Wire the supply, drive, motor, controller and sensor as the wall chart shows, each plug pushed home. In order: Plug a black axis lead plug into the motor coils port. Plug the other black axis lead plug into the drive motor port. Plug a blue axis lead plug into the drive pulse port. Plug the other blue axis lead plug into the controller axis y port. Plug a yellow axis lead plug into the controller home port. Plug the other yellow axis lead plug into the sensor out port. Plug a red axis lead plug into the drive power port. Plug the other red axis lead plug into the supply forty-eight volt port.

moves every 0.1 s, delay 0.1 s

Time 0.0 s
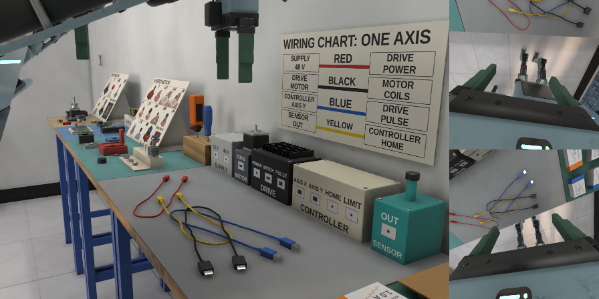C513 R502510423500600500530500404110e489475350 L429501456500600500529500404110e407463528

hold
B500501501
B501505502
B502510504
B502515507
B502520509
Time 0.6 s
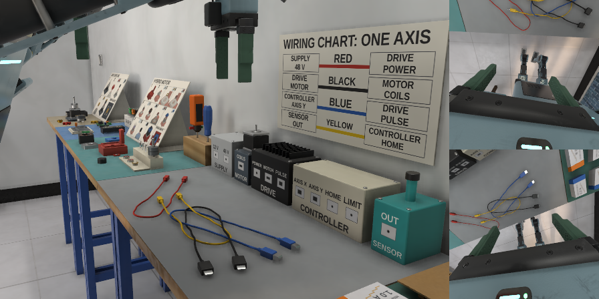C513 R502510426500600501530501405110e489475353 L429501458500600500529500404110e406463530

B503524511
B504527513
B504530514
B504533515
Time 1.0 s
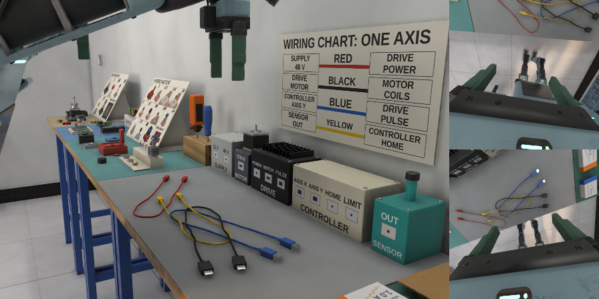C513 R499510440500600500533501406110e488475366 L425501469500600500533500405110e399463541

B505535516
B505537517
B505537517
B505537517
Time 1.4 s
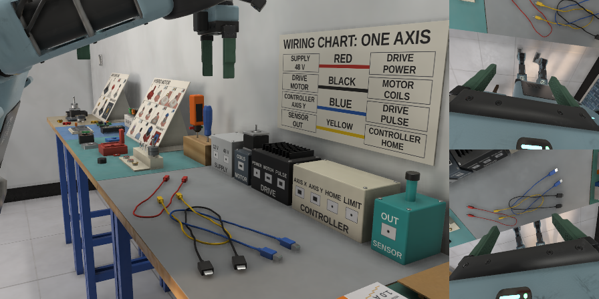C513 R494510461500600500538500407110e487475386 L419501487500600500537500407110e390463556

B505536517
B504535516
B504532515
B504530514
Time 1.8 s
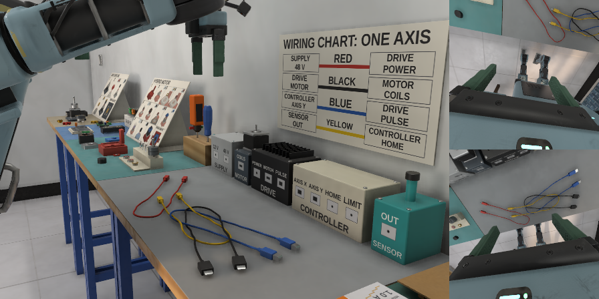C513 R488511482500600500542500409110e485475408 L412501504500600500542500409110e379463572

B504527513
B503523511
B502518509
B502514506
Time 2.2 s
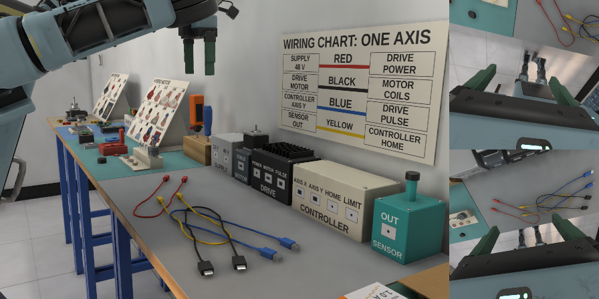C513 R483511499500600500546500411110e482475424 L405501518500600500545500411110e370463584

B501510504
hold
hold
hold
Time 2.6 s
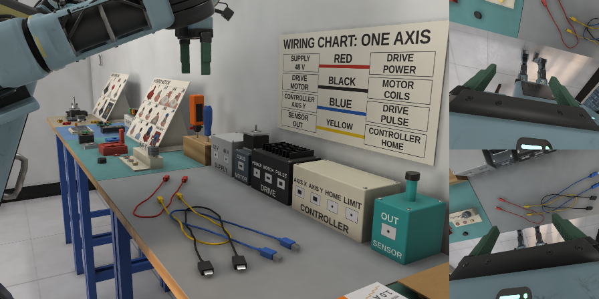C513 R480511504500600500547500412110e481475429 L403501522500600500547500412110e367463588

hold
hold
hold
hold
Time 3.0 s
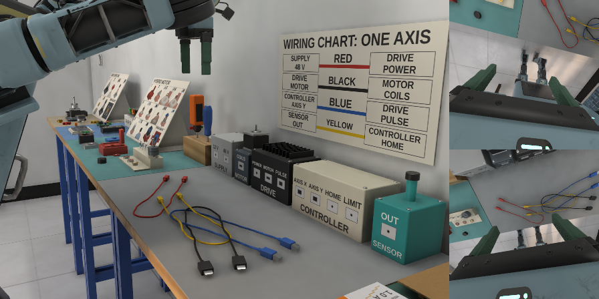C513 R481510504500600500547500412110e481475429 L403501522500600500547500411110e367463588

hold
hold
hold
R499500501501501501500
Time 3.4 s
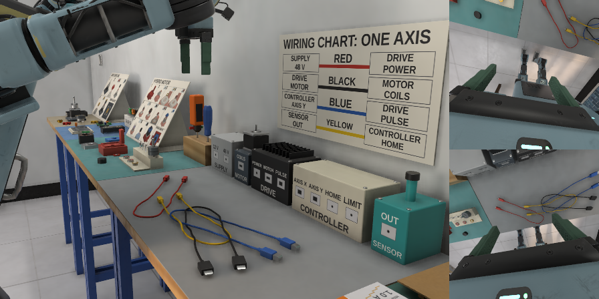C513 R480510504500600500547500412110e481475429 L403501522500600500547500411110e367463588

R497501503502502502500
R495502504503504503500
R492502506503505504500e500499499
R490502508504507506500e500499499
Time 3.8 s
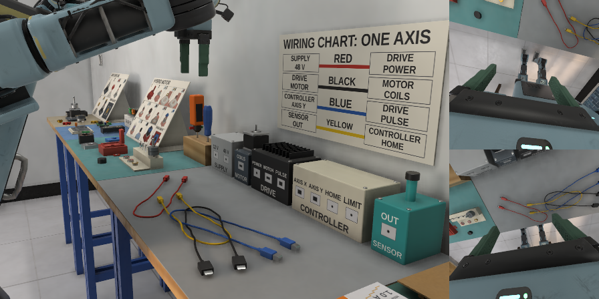C513 R479511505496600504543505410110e482476429 L403501522500600500547500411110e367463588

R488501510505508507500e501502498
R487501511507510508500e502501495
R485501512507512510500e502502496
R483500513507513512500e502502497
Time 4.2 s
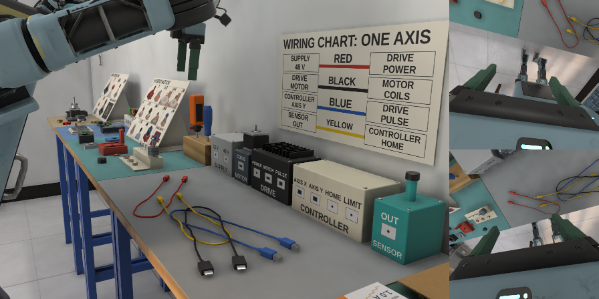C513 R473512510486598513529517406110e482476428 L403501522500600500547500411110e367463588

R480497514507515514500e502501494
R479498515506517517500e503505496
R479493516506518519500e503505496
R478489517506519520500e502501492
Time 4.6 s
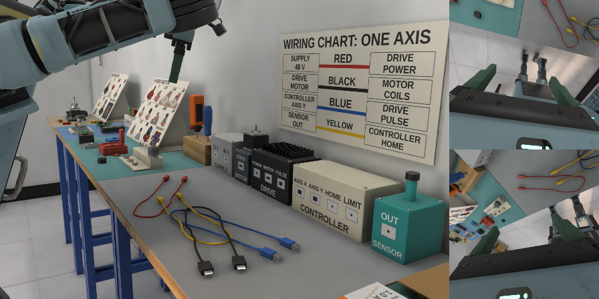C513 R465510516470591528501529404110e483477426 L403501522500600500547500411110e367464588

R478490517505521523500e503503492
R479485518504522526500e503504493
R480482518502523528500e503505493
R482480518500524530500e503505493
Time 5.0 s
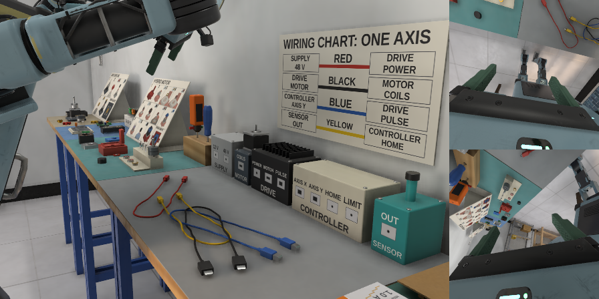C513 R456504524452575546460528413110e484478423 L403501522500600500547500411110e367463588

R486476517499525533500e503504492
R490474517498525536500e503504491
R495472517496525538500e503505491
R500473516495525541500e504508491
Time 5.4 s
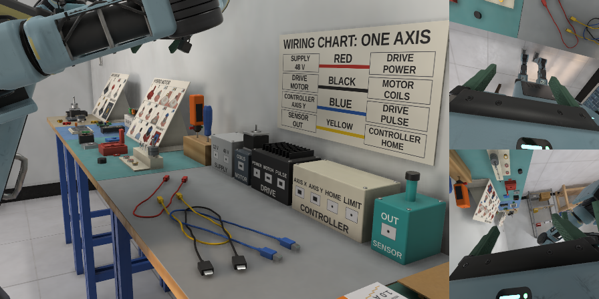C513 R450494532441548565424495435110e485479420 L403501522500600500547500411110e367463588

R506472515494524543500e503506491
R512473514492523545500
R518475512492523546500
R524482511491523548500
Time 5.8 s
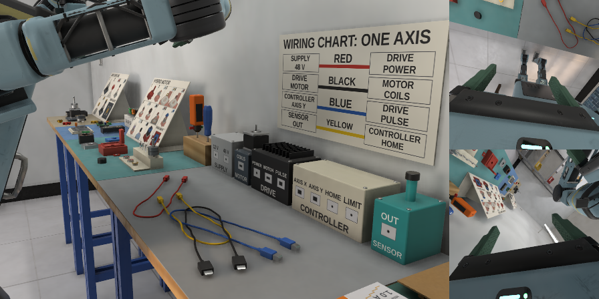C513 R454482538447518583428438467110e486481417 L403501522500600500547500411110e367463588

R530485509491522550500
R535490507492521551500
R539496504492521551500
R542503500492521551500
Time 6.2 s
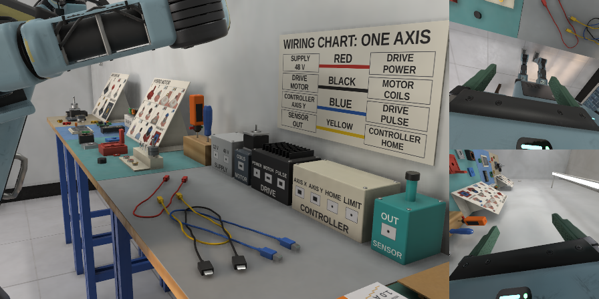C513 R468477542471498596487401494110e487484413 L403501522500600500547500411110e367463588

R543510497493521551500
R543518494494522551500e502506491
R542524490495522550500e501503491
R540529486496523548500e501504491
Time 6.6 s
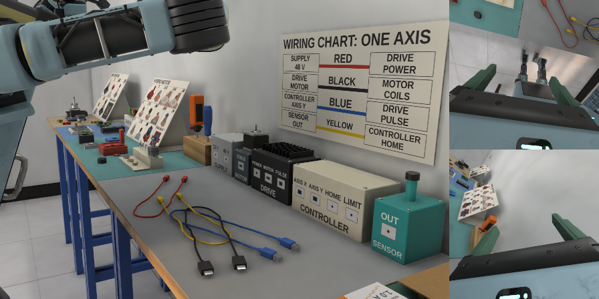C513 R487483540506499600559420496110e488486408 L403501522500600500547500411110e367463588

R537533482496524547500e501505490
R534541478497525545500e501505492
R529542474497525543500e500502492
R523544472497526540500e500502492
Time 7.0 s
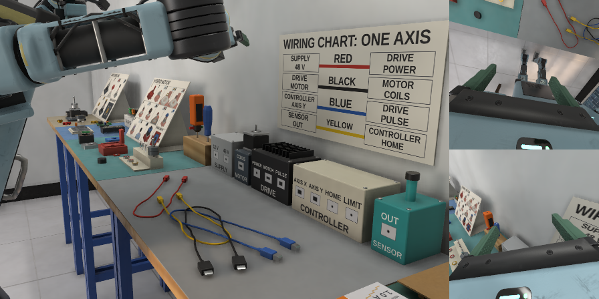C513 R502499531536519591592475469110e488489404 L403501522500600500547500411110e367464588

R519545468497527537500e500502493
R514547465497527535500e500502492
R510547462496528532500e500503492
R507547458494528529500e500505493
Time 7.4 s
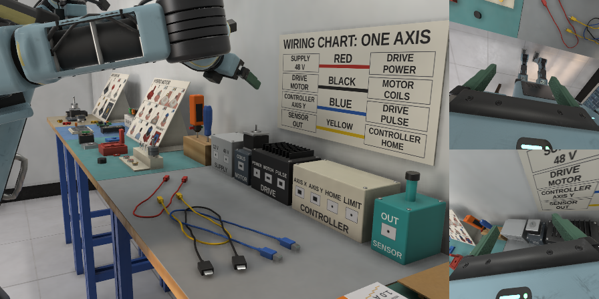C513 R509518517551547572573521435110e488490401 L403501522500600500547500411110e367464588

R503548456492527526500e500505494
R499546455490525522500
R496541455489524518500
R493537456489522516500
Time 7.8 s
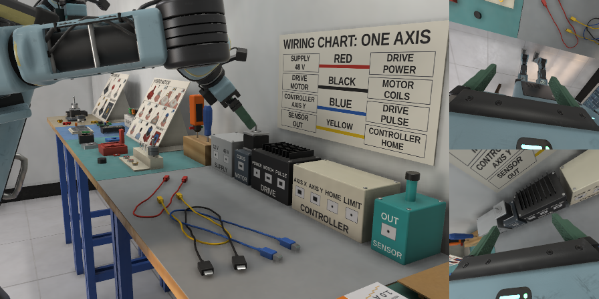C513 R509538497552573543531531410110e488493397 L403501522500600500547500411110e367463588

R491531458489520514500
R490527460489518513500
R489522464490516511500
R489518468490514508500
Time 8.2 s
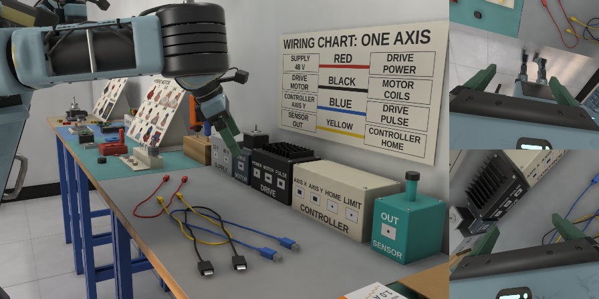C513 R505551479544588516497519402110e488496394 L403501522500600500547500411110e367463588

R490514472491512507500
R491511476492510506500
R492508480494509505500
R493506485495507504500
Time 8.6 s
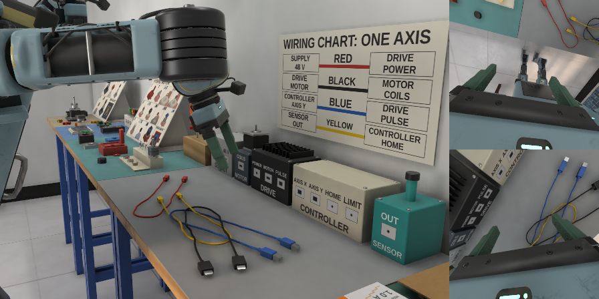C513 R501557468536593498479506402110e488497392 L403501522500600500547500411110e367463588

R495504489496504502500
R497502494497502501500
R499501498
R500500500500501500500
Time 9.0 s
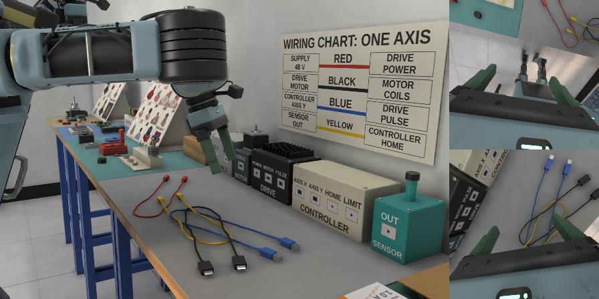C513 R499559463533594491473500404110e488498392 L403501522500600500547500411110e367463588

hold
R500500500
R500500500500500500497
R501501497500501500500 L500501502
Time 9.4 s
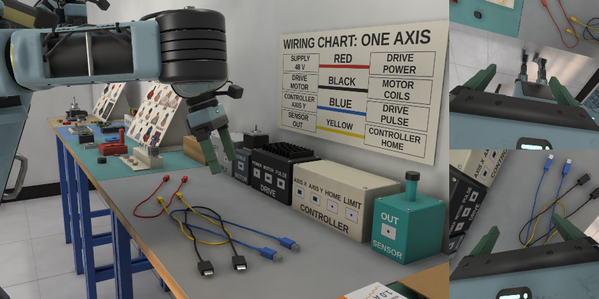C513 R499559463533594491472500404108e488498392 L403501522500600500547500411110e367463588

R501502494500504500492e499497496 L501503506501501499500
R502504487500509500500 L502509516501502497500
R503504479500513500491 L504516527502504495500
R503506473500516501500 L505522538503505494500
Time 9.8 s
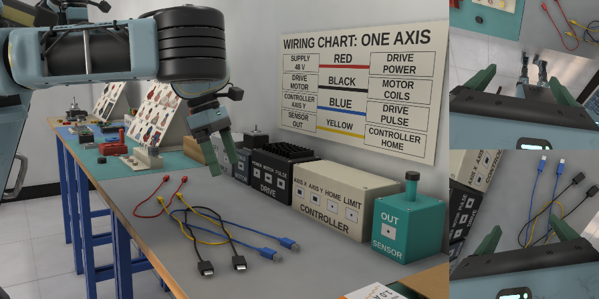C513 R500560459532594488463501407092e488497390 L404504527503600501545500410110e364466590

R504506471500518500491 L505524544504506493500
R504506471500518500500 L505526547504506492500
R503506471500518500492 L505526548504506491500
R503506470500518500500 L505526548504506491500
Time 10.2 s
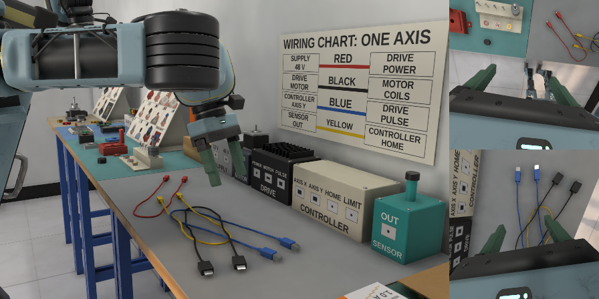C513 R502562447527594480440501420074e486500382 L406515546514599505536500407110e351480598

R503506470500518500491e493501480 L505526548504507491500
R504506470500518500500e493500482 L506527548503507491500
R504505470499518500491 L506526549503506491500
R503505471499519500500 L506525549503506491500
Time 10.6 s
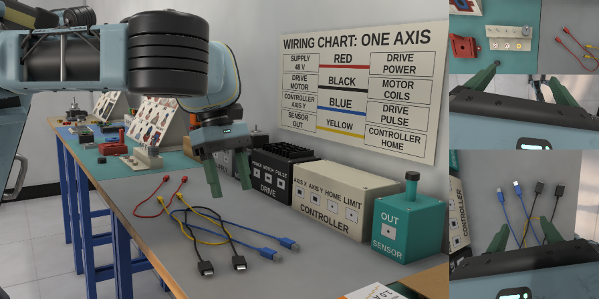C513 R503565434521594474421501439057e483501373 L408527567527596507527500404110e331495599

R502506472500518500491 L507523547503506491500
R503506471500518500500 L505519538502505492500
R503506470500518500492 L504514528502504494500
R503510470500518500500 L503509518501502496500
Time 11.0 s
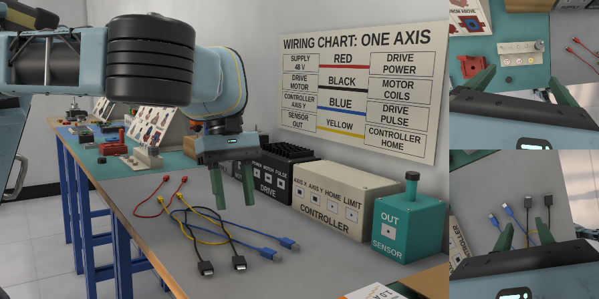C513 R505567421513594469407501464039e479503365 L410536585539592507519500402110e315501595

R504515471500518500500 L502506511501501498500
R503518479500513500500 L501503506
R501519489500507500500
R500515496
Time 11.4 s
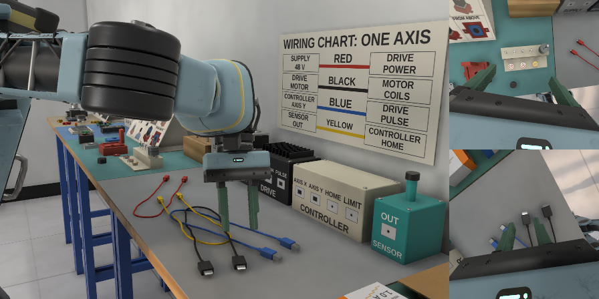C513 R506574411505594467401500485038e475505359 L411538589541591508517501401110e313502594

R501508499500501500503
R501503500
hold
R499500500500500500495
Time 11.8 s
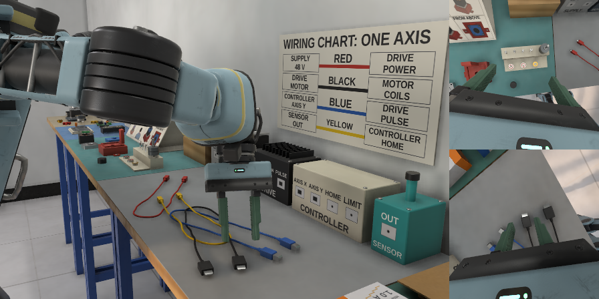C513 R506577410505594467401500487041e474507359 L411538589541591508517501401110e313502594

hold
R500500500
hold
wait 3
R499508502500499500500e502499503
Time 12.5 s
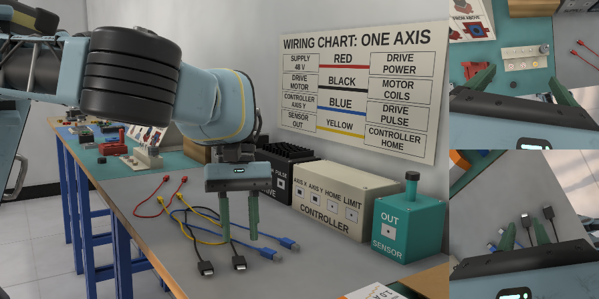C513 R506577410505594467401500487036e474507359 L411538589541591508517501401110e313502594

R499516503500498500500e504500506
R500518503e503504505
R500517501
R500515500
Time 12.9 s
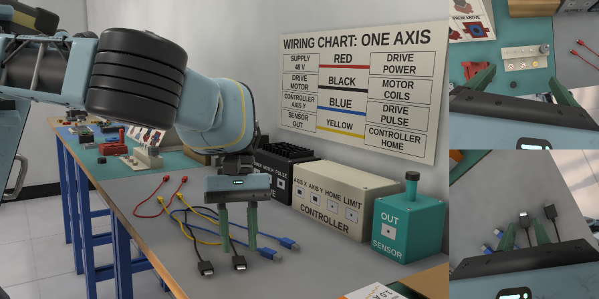C513 R506584411505594467401500485036e476507360 L411538589541591508517501401110e313502594

R500513500
R500507500
hold
hold
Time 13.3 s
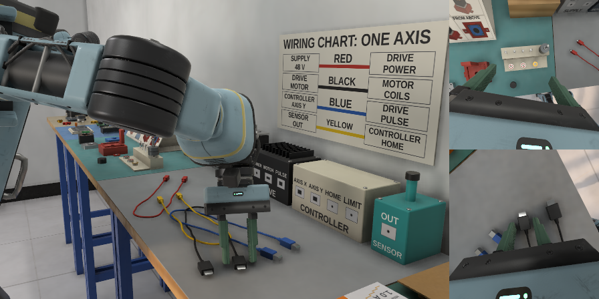C513 R506588411505594467401500485036e476509361 L411538589541591508517501401110e313502594

R500500500500500500464
hold
hold
hold
hold
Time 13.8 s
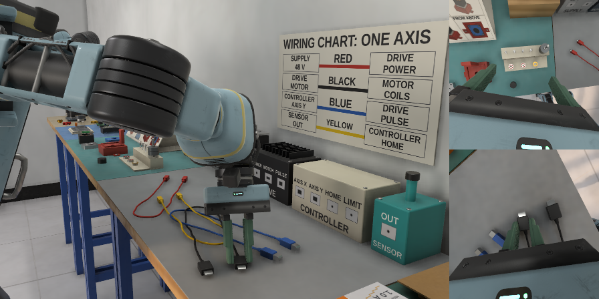C513 R506588411505594467401500485021e476509361 L411538589541591508517501401110e313502594

hold
R500490503500496500500
R500479507500492500500
R500470513500488500500
R499468519500485500500
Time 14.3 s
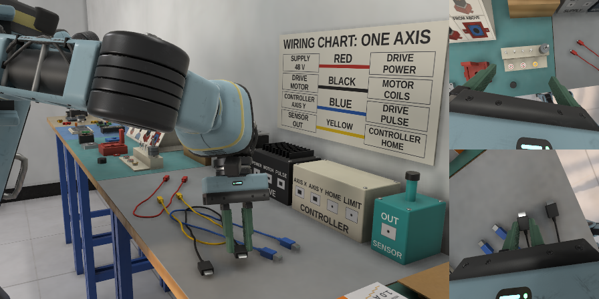C513 R506582413508594467403501477021e476508361 L411538589541591508517501401110e313502594

R499473527499483500500 L500500500
R498481534499482500500e513491521
R497490539500481500500e514493526
R496496543500481500500e515496531
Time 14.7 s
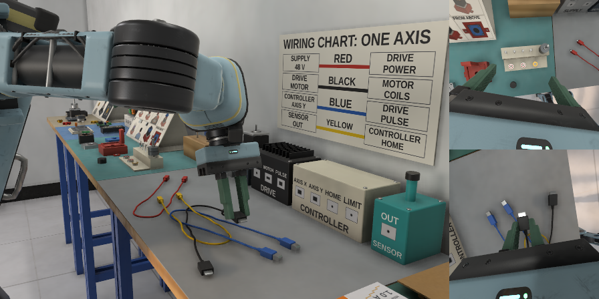C513 R505572426517594470412500453021e479504366 L411538589541591508517501401110e313502594

R495499544500482500500
R495501544500482500500
R495500545501481500500
R494500545501481500500
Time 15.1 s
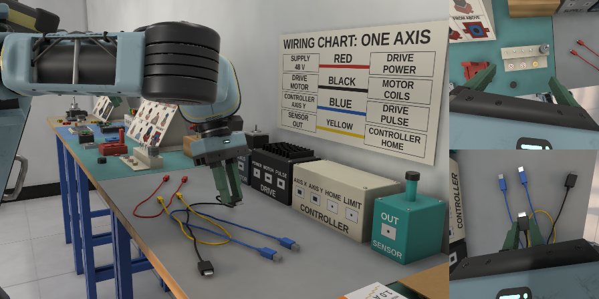C513 R503571445524594476429500430021e485504380 L411538589541591508517501401110e313502594

R495500545501481500500e507497535
R495500545500481500500 L500500500
R495499546500481500500
R494500545500481500500
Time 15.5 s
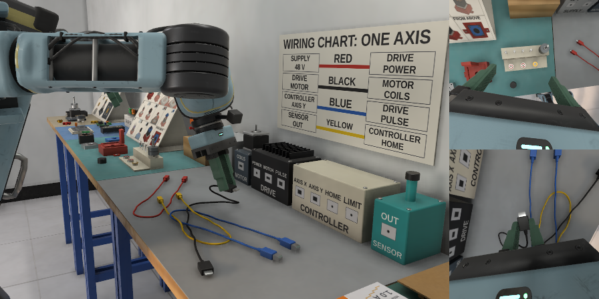C513 R500571464530594484452500412021e489503396 L411538589541591508517501401110e313502594

R494499545501481500500e501499534
R493500545501481500500e500498533
R494500544500481500500e498499533
R495500544500481500500e497501532
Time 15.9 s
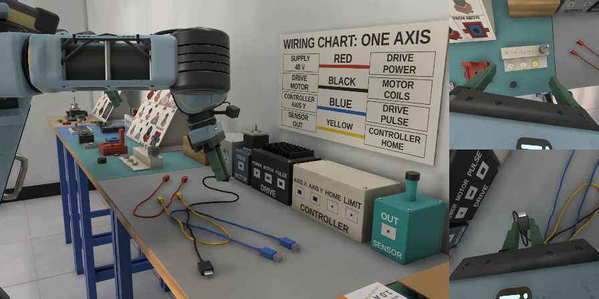C513 R497571484533594493479500402021e489503411 L411538589541591508517501401110e313502594

R495500544501482500500e495501531
R494502544500482500500e494503531
R495499545501481500500e493501530
R495502544500481500500e492503529
